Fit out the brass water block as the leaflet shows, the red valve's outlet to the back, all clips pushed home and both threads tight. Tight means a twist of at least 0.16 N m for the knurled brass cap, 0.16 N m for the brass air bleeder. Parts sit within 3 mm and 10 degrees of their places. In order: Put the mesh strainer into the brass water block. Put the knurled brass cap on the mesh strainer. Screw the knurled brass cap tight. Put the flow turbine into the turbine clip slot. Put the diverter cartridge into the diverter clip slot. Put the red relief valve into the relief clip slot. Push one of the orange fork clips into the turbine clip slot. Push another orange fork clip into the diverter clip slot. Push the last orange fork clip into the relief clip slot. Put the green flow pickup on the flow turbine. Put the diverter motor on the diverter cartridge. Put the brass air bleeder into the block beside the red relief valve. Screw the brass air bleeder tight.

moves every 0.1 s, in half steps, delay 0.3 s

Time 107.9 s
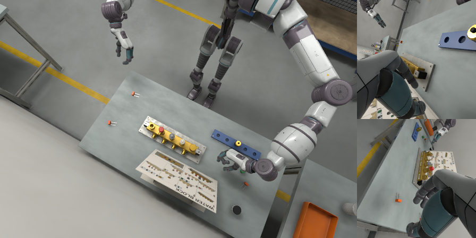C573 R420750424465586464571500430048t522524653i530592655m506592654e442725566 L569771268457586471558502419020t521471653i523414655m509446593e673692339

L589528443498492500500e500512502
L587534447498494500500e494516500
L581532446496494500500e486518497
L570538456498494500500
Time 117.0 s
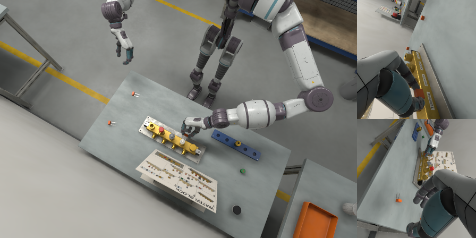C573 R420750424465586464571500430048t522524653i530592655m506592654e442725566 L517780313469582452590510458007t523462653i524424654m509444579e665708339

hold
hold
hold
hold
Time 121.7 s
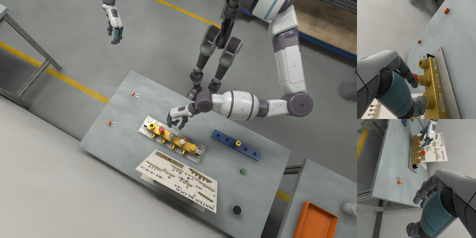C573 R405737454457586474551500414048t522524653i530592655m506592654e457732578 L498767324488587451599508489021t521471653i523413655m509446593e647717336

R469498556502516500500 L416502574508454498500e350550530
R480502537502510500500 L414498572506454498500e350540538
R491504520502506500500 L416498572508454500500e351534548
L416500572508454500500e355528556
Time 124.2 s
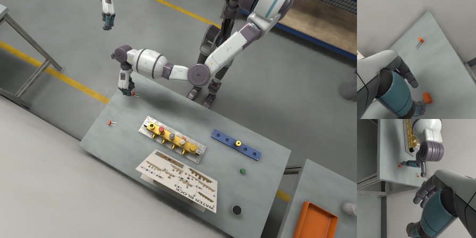C573 R394735474453587483535500406048t522524653i530592655m506592654e468737584 L428787387523597493528500596021t521471653i523413655m509446593e532724379

L500534502494496502500
L500524500496496502500
L500512500
hold
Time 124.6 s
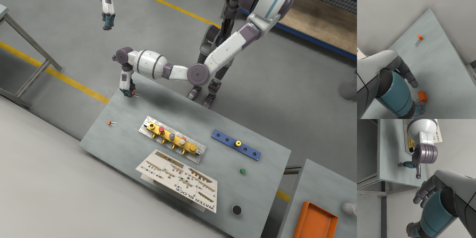C573 R394735474453587483535501406048t522524653i530592655m506592654e468737584 L428793387522597490525505597021t521471653i523413655m509446593e531727382

hold
hold
Lt500498500i500502500
Lt500495500i500505500
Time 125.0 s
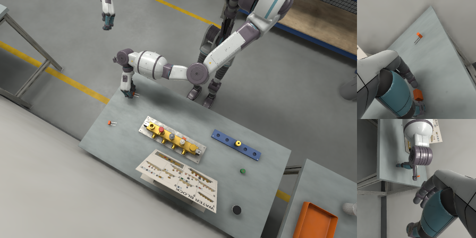C573 R394735474453587483535500406048t522524653i530592655m506592654e468737584 L428796387522597488523507597021t521471653i523413655m509446593e531729384

Lt500491500i500508500
Lt500489500i501510500
Lt500498499i500503499
Lt501489497i502512497m500500497
Lt503478492i504522492m500501496
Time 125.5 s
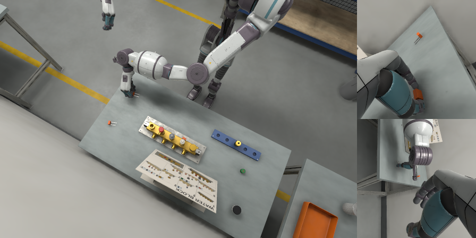C573 R394735474453587483535500406048t522524653i530592655m506592654e468737584 L428796387522597488523506597011t521465653i523419655m509446593e531729384

Lt504471490i505528490
Lm500500496
Li504527489m500500496
L500498500m500500496
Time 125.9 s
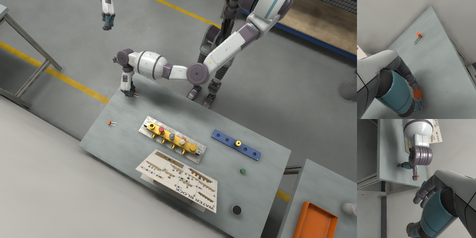C573 R394735474453587483535500406048t522524653i530592655m506592654e468737584 L428796387522597488523507597006t521461652i524423654m509447590e531729384

L502484498500502500500m500500496
L508470494500504500500e507484474
L523462481500514500500t504472490i505526490m500500496
L542466468500528500500
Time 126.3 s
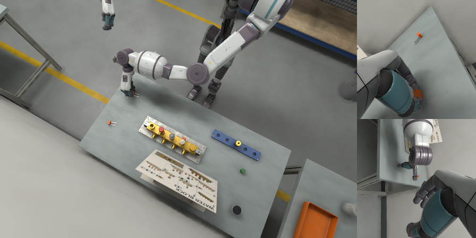C573 R394735474453587483535500406048t522524653i530592655m506592654e468737584 L428796387522597488523507597006t521461653i524424654m509447585e531729384

L563470451500540500500m500499497
L577472440500550500500e608476382
L585478436502554500500e624468380
L587480437502554498500m500498499e632464391
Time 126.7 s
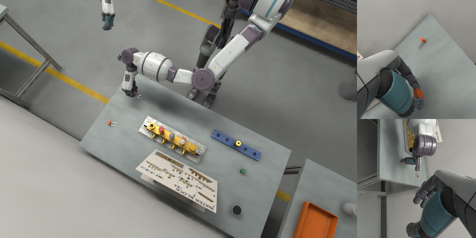C573 R394735475453587483535500406048t522524653i530592655m506592654e468737584 L434788383519597484537508592005t521461652i526424654m509447581e537726373

L587486437502554498500e639464403
L587486437502556498500e645460414
L588488435502556500500e650454426
L588488435502556500500e651452438
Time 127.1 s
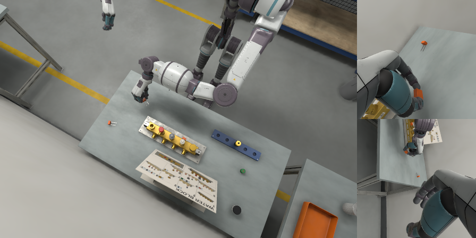C573 R394735474453587483535500406048t522524653i530592655m506592654e468737584 L452783369512597477570508571006t521461652i526423655m509444579e562720349

L588488433502556500500t506472490e651446450
L588492435504556498500e646442462
L588490433504556500500e638434471
L586492432504556500500e623424478
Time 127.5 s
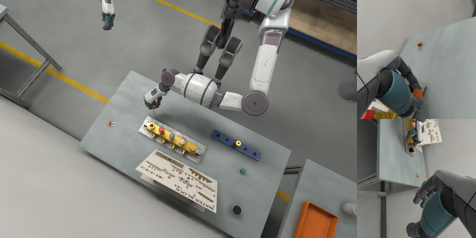C573 R394735474453587483535500406048t522524653i530592655m506592654e468737584 L470780356502596474593508536007t520461652i526423655m509444579e593710333

L581494438504552500500e601418487
L575490440504548500500
L563492447502540500500
L548498458502532498500
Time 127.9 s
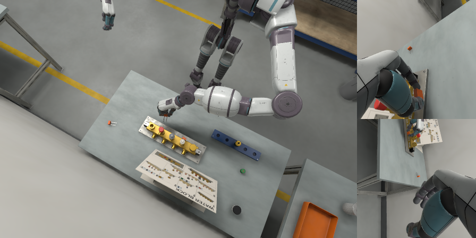C573 R394735474453587483535500406048t522524653i530592655m506592654e468737584 L488779342492597475600507496007t521461653i526423655m509444579e622697327

L540500466502528498500t507472490
L534498468502522500500e510452499
L527506473502516498500e510480501
L515510477502512498500e506504500
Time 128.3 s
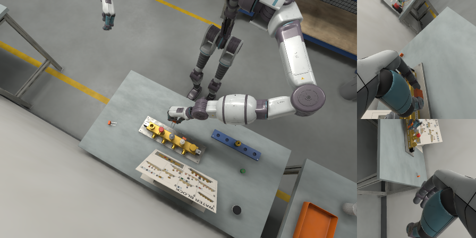C573 R394735474453587483535500406048t522524653i530592655m506592654e468737584 L501778333486597479595507469007t521461653i526423655m509444579e634680326

L497510474
L491512480
L493506490
hold
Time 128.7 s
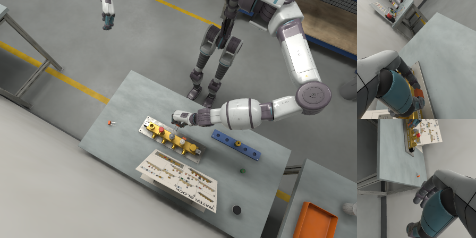C573 R394734474453587483535500406048t522524653i530592655m506592654e468737584 L505778327483597482590508458007t523461653i526423655m509444579e636675326

hold
hold
hold
hold
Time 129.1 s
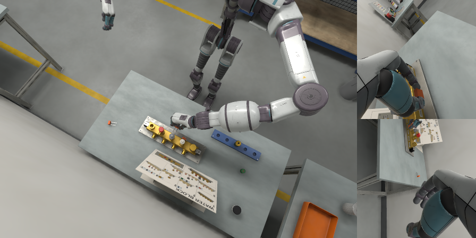C573 R394735474453587483535500406048t522524653i530592655m506592654e468737584 L504780325484597482590507458007t523461653i526423655m509444579e635677325

L498500496498498500500
L498500492
L497498490498498502500
L497500490498498502500
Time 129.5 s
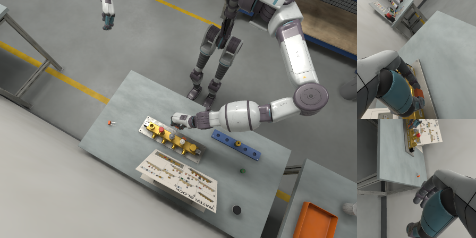C573 R394735474453587483535500406048t522524653i530592655m506592654e468737584 L504780325484597482591507458007t523461653i526423655m509444579e635677325

L497500490
L495500490
L494500492
L494500492
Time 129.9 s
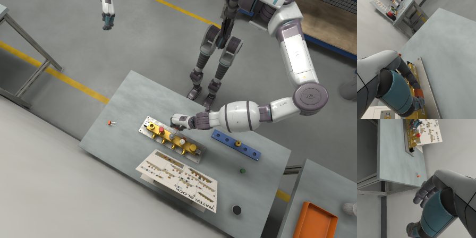C573 R394735474453587483535500406048t522524653i530592655m506592654e468737584 L503780323483597480591507460007t523461653i526423655m509444579e635676325

L496500492
L496500494
L496500494
L496500494
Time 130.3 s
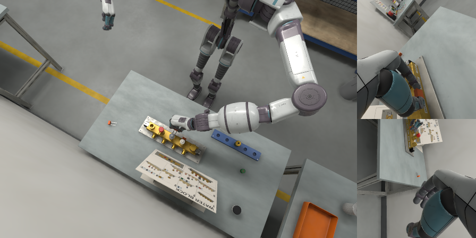C573 R394735474453587483535500406048t522524653i530592655m506592654e468737584 L502780321483596480591507460007t523461653i526423655m509444579e634677325

L496500494
L496500494
L496500496
hold
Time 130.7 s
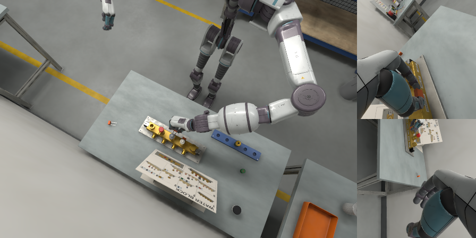C573 R394735474453587483535500406048t522524653i530592655m506592654e468737584 L501780320483597480591507460007t523461653i526423655m509444579e634678325

hold
hold
L500500498
L498500494
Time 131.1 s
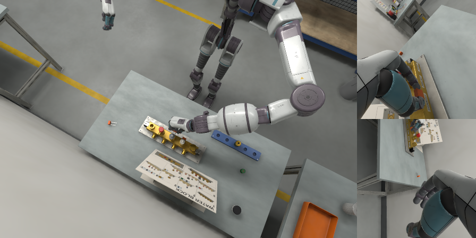C573 R394735474453587483535500406048t522524653i530592655m506592654e468737584 L501780319483596480591507460007t524461653i526423655m509444579e633679325

L495500490e492498500
L495500490
L495500490
L495502490
L495500490
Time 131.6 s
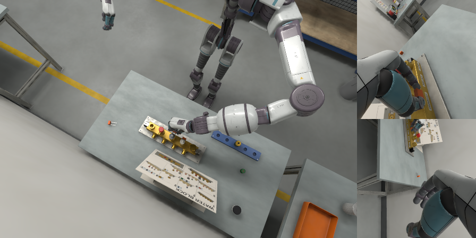C573 R394734474453587483535500406048t522524653i530592655m506592654e468737584 L500780318483596480591507459007t524461653i526423655m509444579e632679325

L495500490
L495500490
L495500488
L493500486
